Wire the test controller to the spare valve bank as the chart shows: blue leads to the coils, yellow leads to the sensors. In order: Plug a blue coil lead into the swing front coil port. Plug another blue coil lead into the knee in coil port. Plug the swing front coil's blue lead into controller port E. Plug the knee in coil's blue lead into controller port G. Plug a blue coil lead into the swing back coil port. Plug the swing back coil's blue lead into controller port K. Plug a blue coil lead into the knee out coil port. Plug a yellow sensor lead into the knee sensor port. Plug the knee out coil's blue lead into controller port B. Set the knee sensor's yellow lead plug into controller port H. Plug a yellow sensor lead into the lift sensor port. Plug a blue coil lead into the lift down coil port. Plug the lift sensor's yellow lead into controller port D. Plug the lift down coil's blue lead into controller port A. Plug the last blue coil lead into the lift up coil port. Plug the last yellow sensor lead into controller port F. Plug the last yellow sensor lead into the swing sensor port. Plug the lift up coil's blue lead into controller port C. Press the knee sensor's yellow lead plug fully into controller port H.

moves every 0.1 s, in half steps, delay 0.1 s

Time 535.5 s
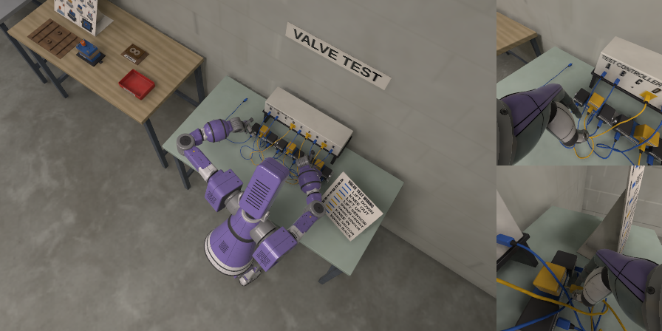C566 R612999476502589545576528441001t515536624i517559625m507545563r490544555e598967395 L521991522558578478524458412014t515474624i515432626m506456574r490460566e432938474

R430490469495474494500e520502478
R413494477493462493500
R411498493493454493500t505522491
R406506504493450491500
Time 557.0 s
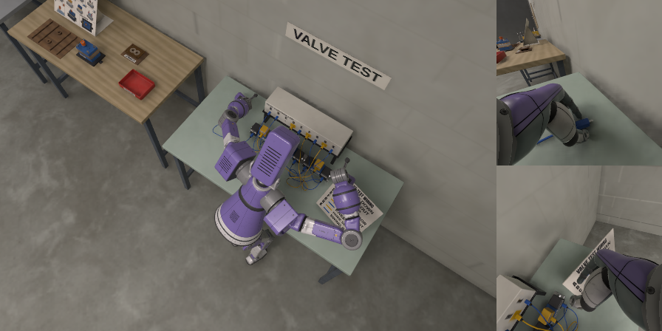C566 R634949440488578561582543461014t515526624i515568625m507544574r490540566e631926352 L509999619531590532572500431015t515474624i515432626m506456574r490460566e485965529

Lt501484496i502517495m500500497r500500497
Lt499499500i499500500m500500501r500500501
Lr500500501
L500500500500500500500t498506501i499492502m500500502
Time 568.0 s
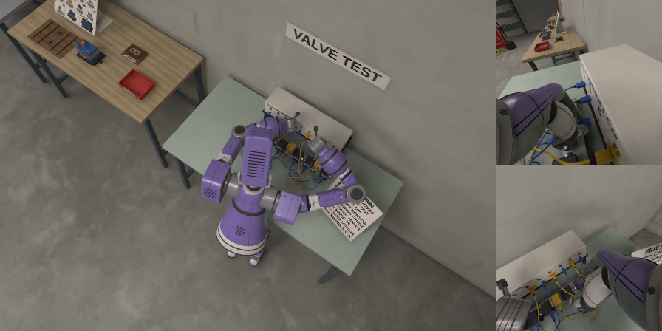C566 R598949485459578547590543508014t515526624i515568625m507544574r490540566e640926407 L566999546530593524585486449002t517466624i516443625m506455563r490457556e502958499

L503500508498510502500
L505500508
L507500505
L507498505
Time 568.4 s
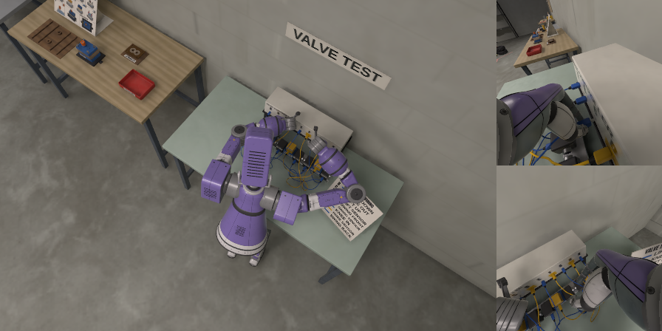C566 R598949485459578547590543508014t515526624i515568625m507544574r490540566e640926407 L567999547530593521582486444002t517466624i516443625m506455563r490457556e502957500

L505498506
L503500506
hold
L502500504
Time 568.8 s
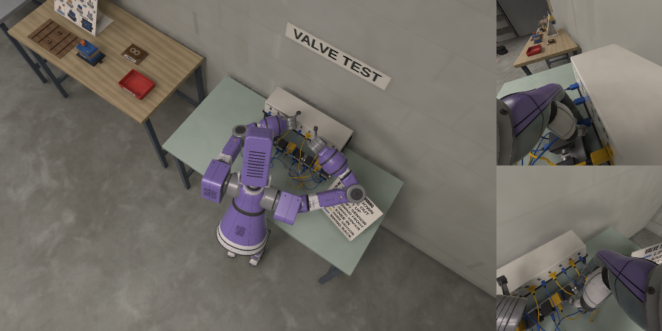C566 R598949485459578547590543508014t515526624i515568625m507544574r490540566e640926407 L567999548530593521582486444002t516466624i516443625m506455563r490457556e503957499

hold
hold
hold
L504500502500498498500t503473488i505526487
L506500503500496498500t503472487i505528486
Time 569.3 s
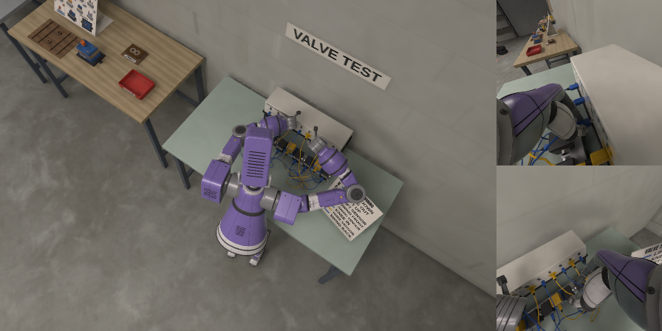C566 R598949485459578547590543508014t515526624i515568625m507544574r490540566e640926407 L567999549530593521582486444002t516466624i516443625m506455563r490457556e503957499

L511500505500494500500
L511500505t504472488e521490494
L513500505500496500500i505529486e517486494
L515500506e517486494
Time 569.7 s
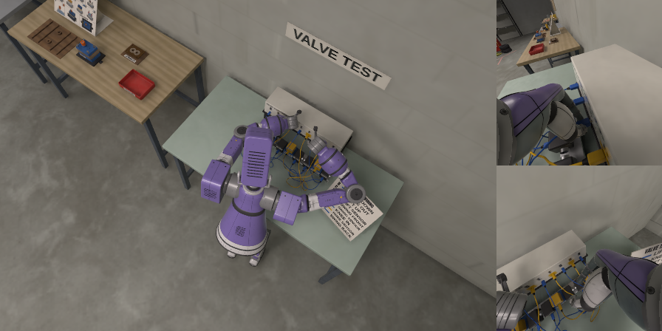C566 R598948485459578547590543508014t515526624i515568625m507544574r490540566e640926407 L568999549529593521584486447001t515464624i516442626m506455563r490457556e506956498

L515500508502498498500e517486494
L515500508e514488495
hold
Lt506477490i506530485
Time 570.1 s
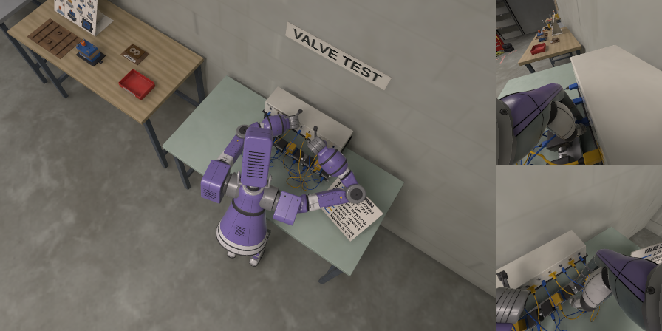C566 R597948485459578547590543508014t515526624i515568625m507544574r490540566e640926407 L569999550529593522585486449000t514462623i516442626m506455563r490457556e508953497

hold
hold
L504498502
L502500500t505482493i504523490
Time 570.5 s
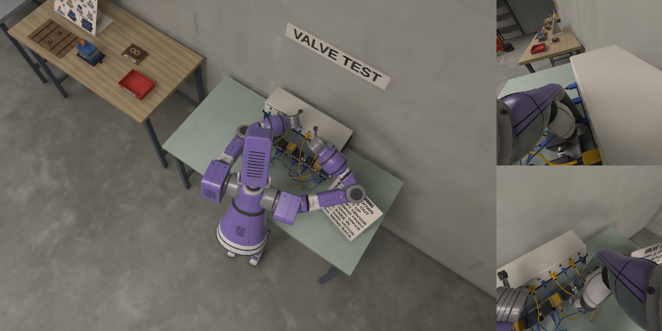C566 R597948485459578547590543508014t515526624i515568625m507544574r490540566e640926407 L569999550529593522585486449000t514462623i516442626m506455563r490457556e508953497

L500500500t501493498i501508498
L500498500t499500500i499500500
L500496500t499501500i498499500
L496492496t500501499i500499499
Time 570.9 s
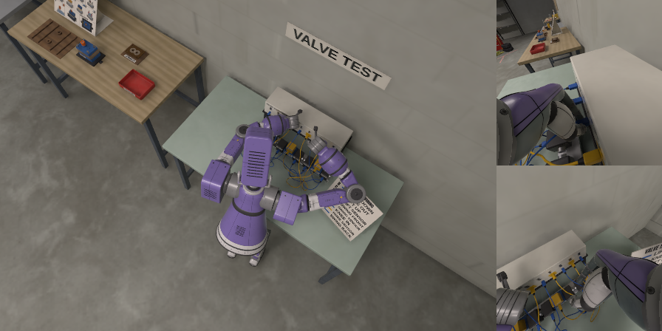C566 R598948485459578547590543508014t515526624i515568625m507544574r490540566e640926407 L569999550529593523585486448001t514463624i516440627m506455563r490457556e507953498

L487480487t500502499i500500499
L471468477t500505500i499496499m500500502r500501502
L440460464500502496500t501509501i499494499m500499504r500501505
L411458455499504492500m500501505r500501505e381494539
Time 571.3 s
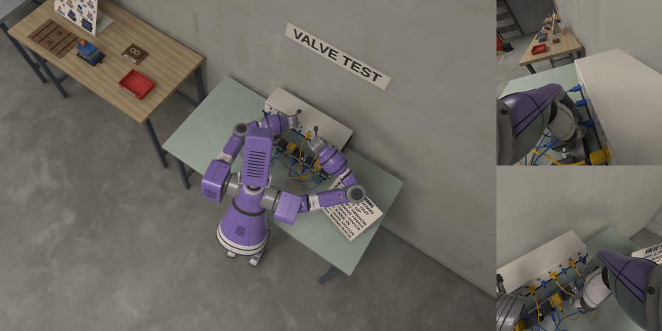C566 R598949485458578547590543508014t515526624i515568625m507544574r490540566e640926407 L566999547529593523584486448005t514466623i515438626m506455563r490457556e502952500

L388460451499504490500i500498500m500502507r500501505e361496533
L378466452499504490500r500501505e355500517
L375472455499506488500m500501504r500502504e353502501
L371476459499506488500r500501503e348498488
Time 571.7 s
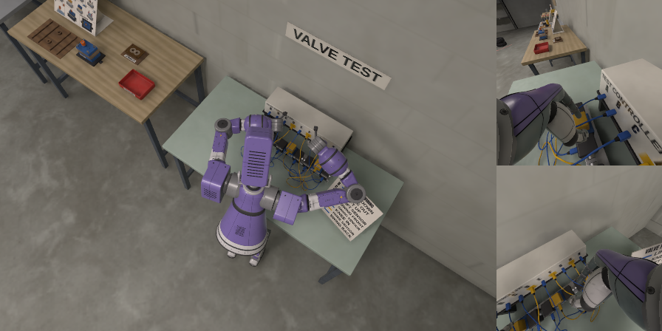C566 R598949485458578547590543508014t515526624i515568625m507544574r490540566e640926407 L546993538537590523582480446014t515473624i515432626m507457571r490459563e476952506

L367480464499506488500m500500502e346496472
L364482466499504488500m500500502e342492454
L367484464499504488500e344486436
L371488463499506488500e348480415
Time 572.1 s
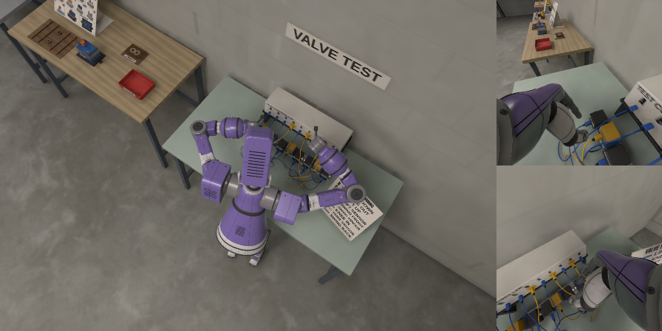C566 R598949485458578547590543508014t515526624i515568625m507544574r490540566e640926407 L519988529546586522577473442014t515474624i515433626m507457573r490460566e443951501

L386490468499506490500
L411492475497504492500
L442496484497502494500
L465498492
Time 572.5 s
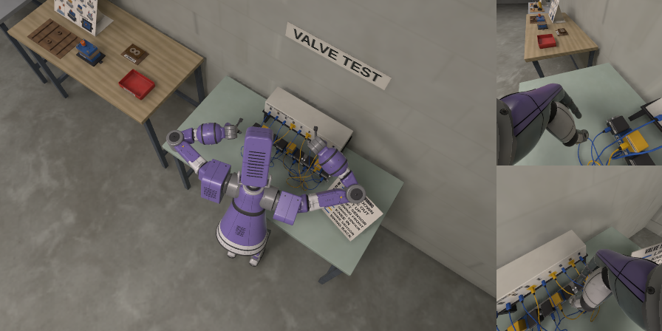C566 R598948485458578547590543508014t515526624i515568625m507544574r490540566e640926407 L496985522553582520573467440014t515474624i515433626m507457574r490460566e416947483

L483500496
hold
hold
hold
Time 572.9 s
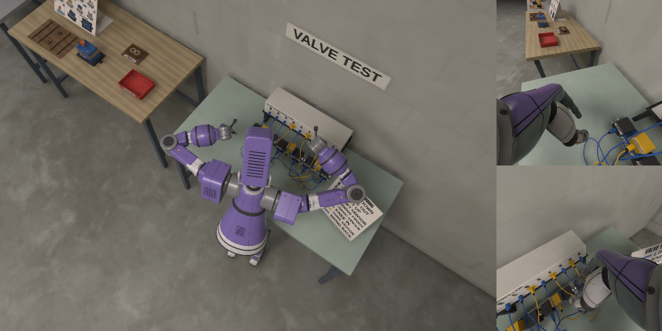C566 R598949485458578547590543508014t515526624i515568625m507544574r490540566e640926407 L491985521555582519572466439014t515474624i515433626m507457574r490460566e411945477

B499500496
B494501483
B488503465
B482504448
B479505439
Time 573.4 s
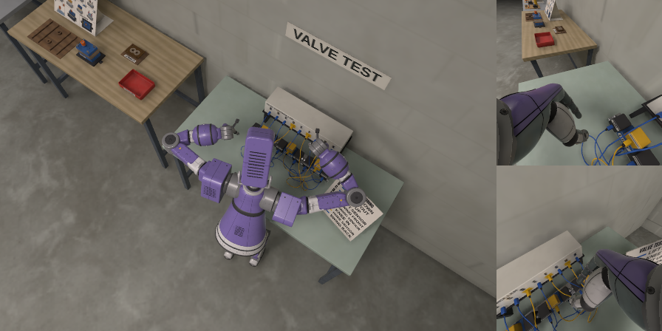C566 R601949480461578548590543504014t515526624i515568625m507544574r490540566e639926400 L496985521555582516569466436014t515474624i515433626m507457574r490460566e414945480

B479505439
B481504446
B486503459
B493501479
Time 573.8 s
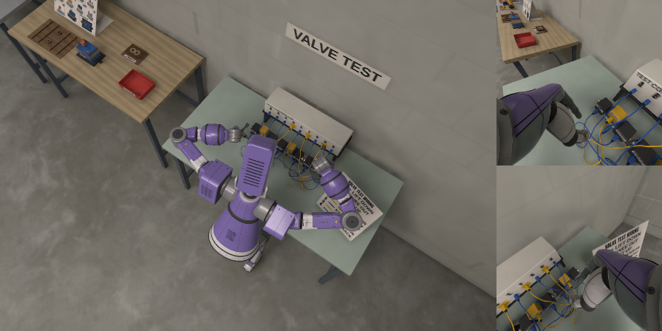C566 R607948456470578555590543488014t515526624i515568625m507544574r490540566e631926371 L511985514557582507557466425014t515474624i515433626m507457574r490460566e424945489

hold
hold
hold
hold
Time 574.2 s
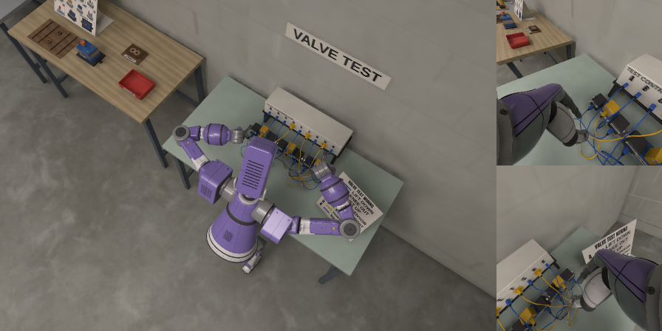C566 R608949451472578556589543485014t515526624i515568625m507544574r490540566e629926365 L514985513558582505554466423014t515474624i515433626m507457574r490460566e426945491

hold
hold
hold
R501510512500502498500
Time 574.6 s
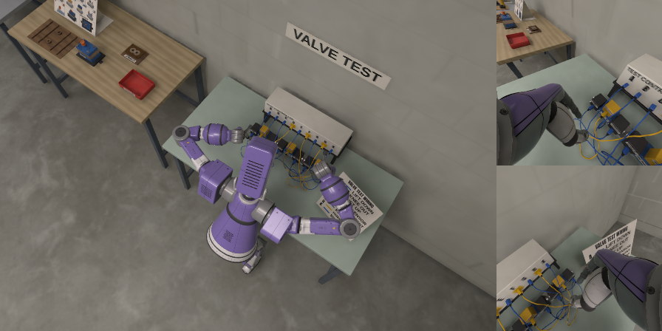C566 R608949451472578556589543485014t515526624i515568625m507544574r490540566e629926365 L514985513558582505554466423014t515474624i515433626m507457574r490460566e426945491

R503522528498506496500
R509542551495512492500
R516558571493516489500
R521572588493520487500
